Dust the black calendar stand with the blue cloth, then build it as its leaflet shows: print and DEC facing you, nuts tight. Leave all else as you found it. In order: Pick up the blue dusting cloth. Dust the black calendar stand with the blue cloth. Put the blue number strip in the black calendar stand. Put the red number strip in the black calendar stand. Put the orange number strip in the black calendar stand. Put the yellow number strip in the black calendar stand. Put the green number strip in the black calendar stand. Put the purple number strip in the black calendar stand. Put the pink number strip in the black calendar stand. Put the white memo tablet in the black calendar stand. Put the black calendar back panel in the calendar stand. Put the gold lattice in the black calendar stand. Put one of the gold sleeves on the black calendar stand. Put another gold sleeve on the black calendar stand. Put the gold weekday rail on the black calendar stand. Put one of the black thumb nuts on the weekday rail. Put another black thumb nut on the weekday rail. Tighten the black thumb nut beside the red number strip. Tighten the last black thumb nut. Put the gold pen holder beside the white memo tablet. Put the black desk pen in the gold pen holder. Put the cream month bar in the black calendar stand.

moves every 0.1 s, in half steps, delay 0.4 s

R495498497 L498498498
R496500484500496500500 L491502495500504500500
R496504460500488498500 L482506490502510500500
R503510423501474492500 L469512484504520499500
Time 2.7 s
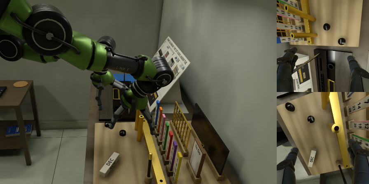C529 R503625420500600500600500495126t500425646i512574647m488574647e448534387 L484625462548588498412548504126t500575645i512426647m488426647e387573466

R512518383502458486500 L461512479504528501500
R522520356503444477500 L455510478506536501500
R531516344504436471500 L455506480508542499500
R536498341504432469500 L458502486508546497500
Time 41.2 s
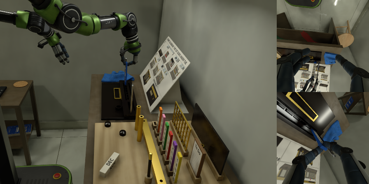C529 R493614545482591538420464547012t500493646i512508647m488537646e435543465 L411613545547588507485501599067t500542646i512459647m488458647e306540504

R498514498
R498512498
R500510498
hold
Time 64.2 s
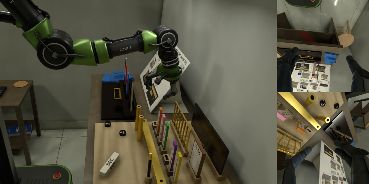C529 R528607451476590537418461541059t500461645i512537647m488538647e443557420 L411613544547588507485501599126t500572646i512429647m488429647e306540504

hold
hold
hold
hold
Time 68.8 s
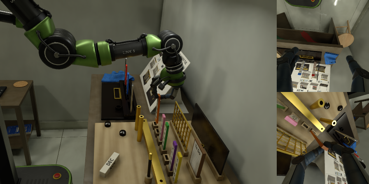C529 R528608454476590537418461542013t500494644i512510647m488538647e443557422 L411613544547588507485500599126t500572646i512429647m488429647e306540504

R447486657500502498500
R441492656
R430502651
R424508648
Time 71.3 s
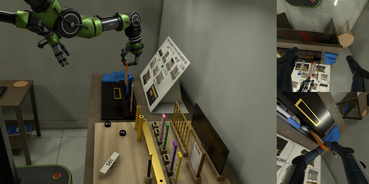C529 R494612538475590537420460544012t500495644i512510647m488538647e436545461 L411613545547588507485501599126t500572646i512429647m488429647e306540504

R498504498
R498504498
R498506498
R498506498
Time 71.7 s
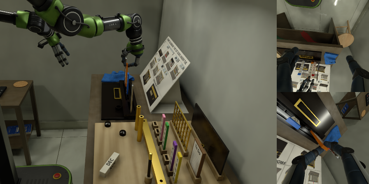C529 R494613538474589537421458545012t500495644i512510647m488538647e437544462 L411613545547588507485501599126t500572646i512429647m488429647e306540504

R500508498
R500510498
R499512496
R497514496
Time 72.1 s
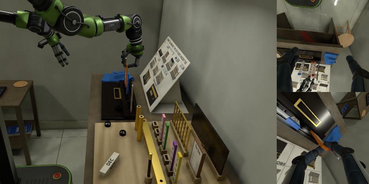C529 R494614538474589537421458545012t500495644i512510647m488538647e437544462 L411613545547588507485501599126t500572646i512429647m488429647e306540504

R497514496
R498512498
R498512498
hold
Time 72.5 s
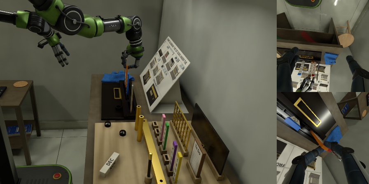C529 R494616538474589536421458545012t500495644i512510647m488538647e438543462 L411613545547588507485501599126t500572646i512429647m488429647e306540504

R497506496
R498498498
hold
hold
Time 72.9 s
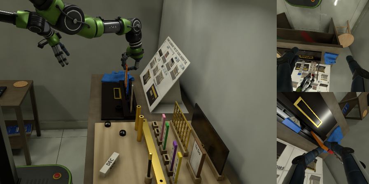C529 R494618538474589537421458545012t500495644i512511647m488538647e438543462 L411613545547588507485501599126t500572646i512429647m488429647e306540504

hold
R497498496
hold
Rt500499500i500490496
Ri500497499
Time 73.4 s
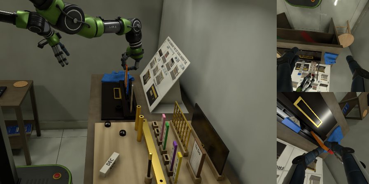C529 R494618538474589537421458545012t500496643i512511647m488538647e438543463 L411613545547588507485501599126t500572646i512429647m488429647e306540504

Ri500501500m500501500
Rt500499499i500503500m500503500
Rt500498500i500504500m500505500
Rt500493500i500507499m500506500
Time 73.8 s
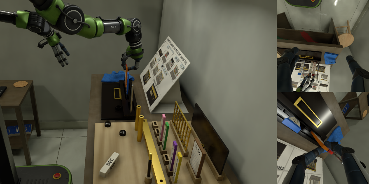C529 R494618538474589537421458545013t500494644i512511647m488538647e438543462 L411613545547588507485501599126t500572646i512429647m488429647e306540504

R499488496t500474501i500521499m500513500
R501464492t500469502i500524500m500517500
R507444475t500476501i500518500m500512500
R523444432498500498500m500504500
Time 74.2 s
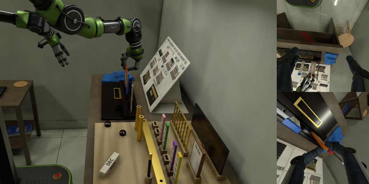C529 R494618538474589537421458545018t500492644i512514647m488541647e438543462 L411613545547588507485501599126t500572646i512429647m488429647e306540504

R537456388m500497500
R550470352495500497500m500495499
R553476335495500497500m500493499
R557480328494498497500m500493500
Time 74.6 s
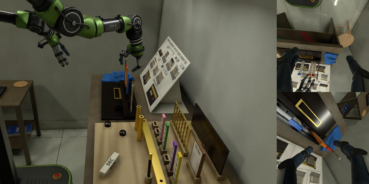C529 R495613536474589537421459545066t500464645i512536647m488556647e437545461 L411613545547588507485501599126t500572646i512429647m488429647e306540504

R554482327m500493500
R554482327494498497500m500493500
R552482325m500493500
R550484325494498497500m500493500
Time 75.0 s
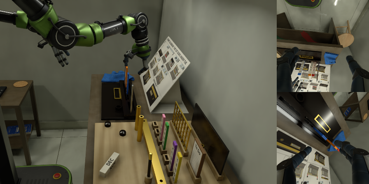C529 R502608514476590535420461546065t500462645i512538647m488550646e436553449 L411613545547588507485501599126t500572646i512429647m488429647e306540504

R548484324m500494500
R546486324494496497500
R546490324
R546494326496498499500
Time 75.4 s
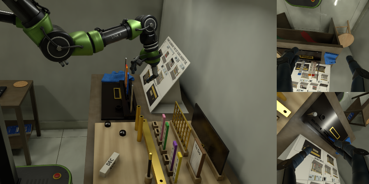C529 R511605487476592532419463546061t500462645i512538647m488543646e435558437 L411613545547588507485501599126t500572646i512429647m488429647e306540504

R546500324496500499500
R546506324
R546510324496500499500
R546512324
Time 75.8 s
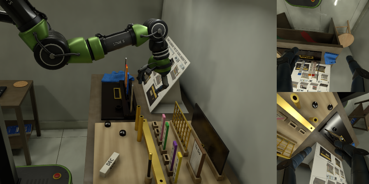C529 R519603460477593530418465545059t500462645i512538647m488538646e436560427 L411613544547588507485501599126t500572646i512429647m488429647e306540504

R544512324
R544512324498500498500
R544510324
R542510324497500496500
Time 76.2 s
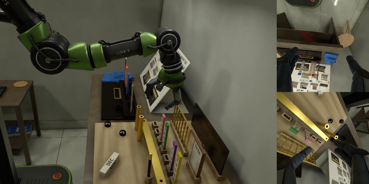C529 R527604432477593528418466546059t500462645i512538647m488538646e439560417 L411613544547588507485501599126t500572646i512429647m488429647e306540504

R539514335
R531520362
R524522398498500498500
R512518440
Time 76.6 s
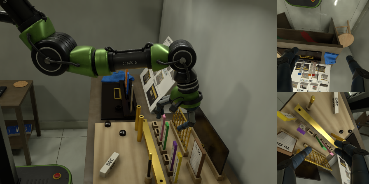C529 R534607405477593528418466546059t500462645i512538647m488538646e446556407 L411613544547588507485500599126t500572646i512429647m488429647e306540504

R504508471
R499502492498500498500
hold
hold
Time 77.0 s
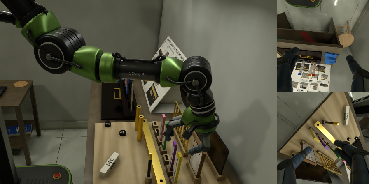C529 R539610383478594527417467546059t500462645i512538647m488538646e453549397 L411613544547588507485500599126t500572646i512429647m488429647e306540504

hold
R499514504
R499530506500498500500
R499540506
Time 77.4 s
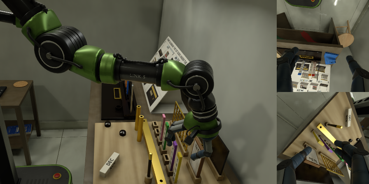C529 R540611381478594527417468546059t500462645i512538647m488538646e454548396 L411613544547588507485500599126t500572646i512429647m488429647e306540504

R499540504
R498528502
hold
hold
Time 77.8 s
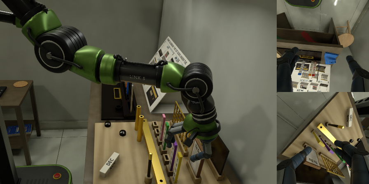C529 R540614382478594526417468546059t500462645i512538647m488538646e454548396 L411613544547588507485500599126t500572646i512429647m488429647e306540504

hold
hold
hold
Rt500519500i500484500
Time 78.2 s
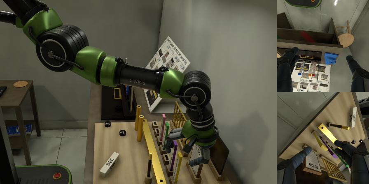C529 R540618382478594526417468545059t500462645i512538647m488538646e455547396 L411613544547588507485500599126t500572646i512429647m488429647e306540504

Rt500519501i500485501
Rt500519501i500485500
Rt500519499i500485499
Rt500515498i500484498
Ri500484497
Ri500488498
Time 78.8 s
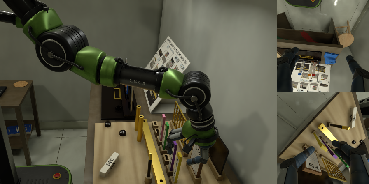C529 R540618382478594526417468545042t500474646i512528647m488538646e455547396 L411613544547588507485500599126t500572646i512429647m488429647e306540504

Rt500503499i500489497
Rt500505498i500484495
Rt500507497i500482493
Rt500510496i500481491
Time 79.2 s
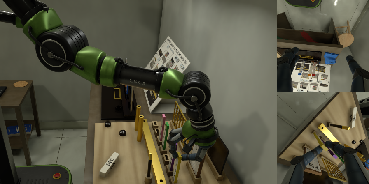C529 R540618382478594526417468545016t500492645i512512646m488538646e455547396 L411613544547588507485500599126t500572646i512429647m488429647e306540504

Rt500512495i500479489
Rt500515494
hold
R498494502
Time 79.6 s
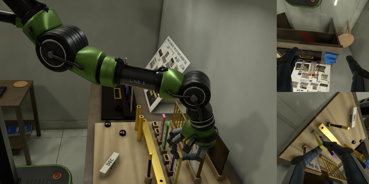C529 R540618382478594526417468545014t500491645i512507646m488538646e455547396 L411613544547588507485500599126t500572646i512429647m488429647e306540504

R498472502
R493446505
R465434527498498500500
R431436556
R397448587496496503500
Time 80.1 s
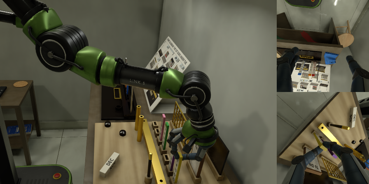C529 R540618382478594526417468545013t500492645i512508646m488538646e454547396 L411613544547588507485500599126t500572646i512429647m488429647e306540504

R380456610
R376464626499498504500
R382470638
R396476648
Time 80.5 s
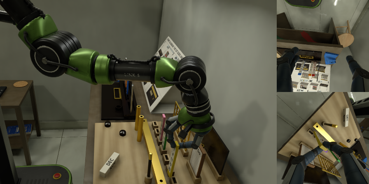C529 R535609387478594525416469545013t500492645i512508646m488538646e449552398 L411613544547588507485500599126t500572646i512429647m488429647e306540504

R409482656
R420488665502502502500
R427494668502504502500
R424500666
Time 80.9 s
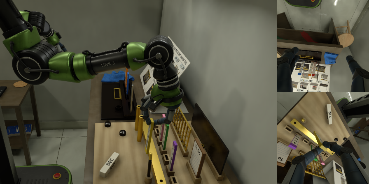C529 R516603406477595524416469545013t500492645i512508646m488538646e432563407 L411613544547588507485500599126t500572646i512429647m488429647e306540504

R418504661500504502500
R407504657
R402506653498502502500
R409506656
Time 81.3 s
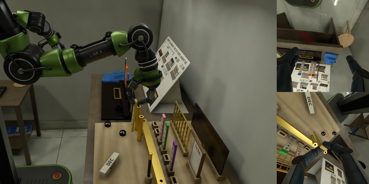C529 R504602431477594524417468546013t500492645i512508646m488538646e421568414 L411613544547588507485500599126t500572646i512429647m488429647e306540504

R422508661499502504500
R445508667
R470508674
R497508676502500500500
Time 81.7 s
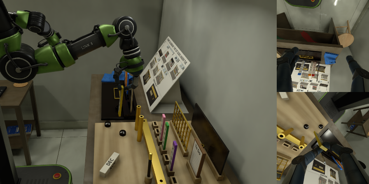C529 R490603456477594523418468547013t500492645i512508646m488538646e413570419 L411613545547588507485500599126t500572646i512429647m488429647e306540504

R515508680504500497500
R531508677
R541506674506500497500
R550508669506500497500
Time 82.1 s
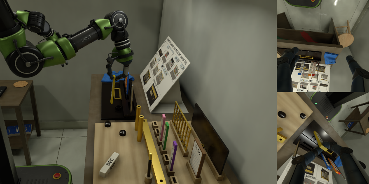C529 R482604482476594523419468548013t500492645i512508646m488538646e413569427 L411613545547588507485500599126t500572646i512429647m488429647e306540504

R553510660505500495500t500502498i500496497
R546520627t500503497i500493495
R533528588t500505496i500491494
R519526546504500497500t500508495i500487492
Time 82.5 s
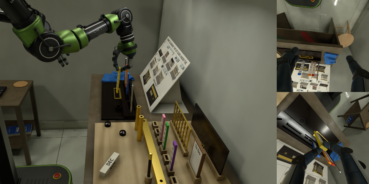C529 R486606510477594524418468548013t500492645i512508646m488538646e423562442 L411613545547588507485500599126t500572646i512429647m488429647e306540504

Rt500510495i500484491
Rt500512496i500481490
hold
hold
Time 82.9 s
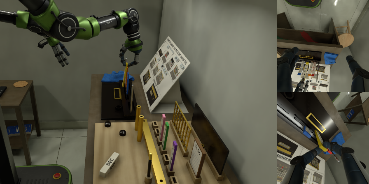C529 R493609530478594525418468547014t500491644i512508645m488538646e433549459 L411613545547588507485501599126t500572646i512429647m488429647e306540504

hold
hold
hold
hold
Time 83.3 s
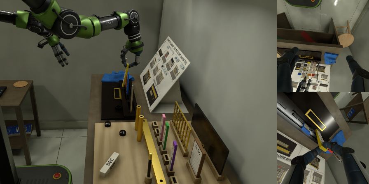C529 R494611532479594526417468547013t500492645i512508644m488538646e435547460 L411613545547588507485501599126t500572646i512429647m488429647e306540504

R499498496
hold
R499498496
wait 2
R495498497501504490500
R494496497503506479500
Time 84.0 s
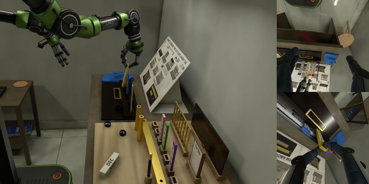C529 R494611532479594526417468547013t500492645i512508644m488538646e435547460 L411613545547588507485501599126t500572646i512429647m488429647e306540504

R492498497502506473500
R492496499504506471500
hold
R495498497502504488500
hold
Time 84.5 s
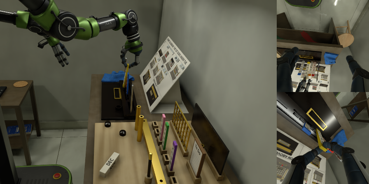C529 R494611531487595527416475549013t500492645i512508644m488538646e431550458 L411613545547588507485501599126t500572646i512429647m488429647e306540504

hold
hold
hold
R498500498500498500500
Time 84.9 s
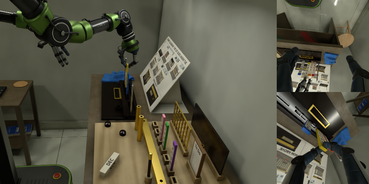C529 R494611531496596528415481550013t500492645i512508644m488538646e428553457 L411613545547588507485501599126t500572646i512429647m488429647e306540504

R500504500500496498500
R500508500
R500510500
R498508498
R498506498
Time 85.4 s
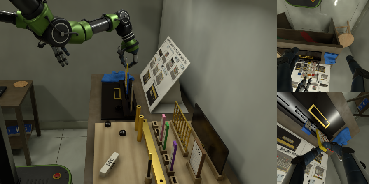C529 R494611531496596528415482550013t500492645i512508644m488538646e427553456 L411613545547588507485501599126t500572646i512429647m488429647e306540504

R498506498
R500506498
R500504498
R500504498
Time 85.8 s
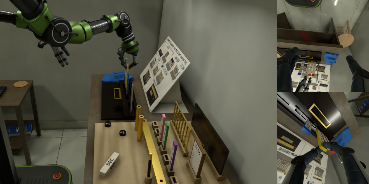C529 R494612532496596528415483549013t500492645i512508644m488538646e427553457 L411613545547588507485501599126t500572646i512429647m488429647e306540504

R498506498
R498508498
R498510498
R500512498
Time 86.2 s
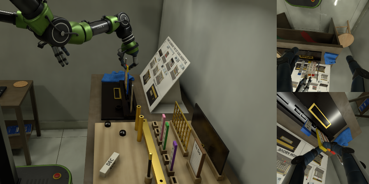C529 R494613532497596528414483549013t500492645i512508644m488538646e428553457 L411613545547588507485501599126t500572646i512429647m488429647e306540504

R499514496
R499514496
R497514496
R498512498
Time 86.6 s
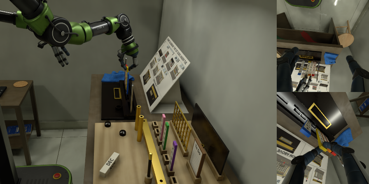C529 R494615532497596528415483549013t500492645i512508644m488538646e428553457 L411613545547588507485501599126t500572646i512429647m488429647e306540504

R498510498
R498498498
Rt500502499i500494500
Rt500504498i500491499
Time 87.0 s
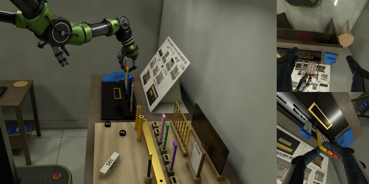C529 R494617532497596528415482549013t500492645i512508644m488538646e428553457 L411613545547588507485501599126t500572646i512429647m488429647e306540504

Rt500505498i500487498
Rt500508497i500485496
Rt500511495i500483493
Rt500513494i500483491
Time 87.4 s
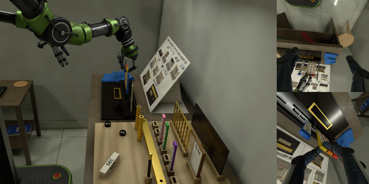C529 R494617532497596528415483549014t500492645i512508645m488538646e428553457 L411613545547588507485501599126t500572646i512429647m488429647e306540504

Rt500506497i500492496
Rt500499500i500501500
Rt500498500i500502500m500502500
Rt500497500i500503500m500504500
Rt500496500i500504500m500505500
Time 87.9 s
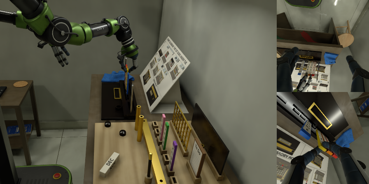C529 R494617532497596528415482549014t500491645i512506647m488538646e428553457 L411613545547588507485501599126t500572646i512429647m488429647e306540504

Rt500486500i500514500m500509500
R499480494t500476500i500525500m500516500
R501454490t500476500i500526500m500517500
R513440460t500484500i500518500m500510500
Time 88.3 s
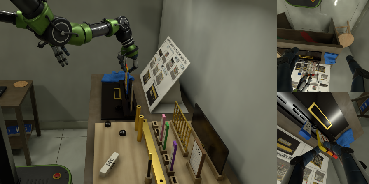C529 R494618532496596528415482549019t500488645i512509647m488540647e428553457 L411613545547588507485501599126t500572646i512429647m488429647e306540504

R530444415500498502500m500502500
R546458370501498504500m500496500
R554470341501498506500m500494500
R559476330501498506500m500493500
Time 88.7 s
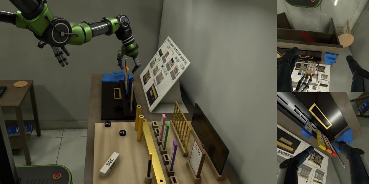C529 R494614531497596528414483549062t500465646i512533647m488556647e427553456 L411613545547588507485501599126t500572646i512429647m488429647e306540504

R561478328501498506500m500493500
R563480328503496508500m500493500
R563482328508494511500m500492500
R563486328510494513500m500492500
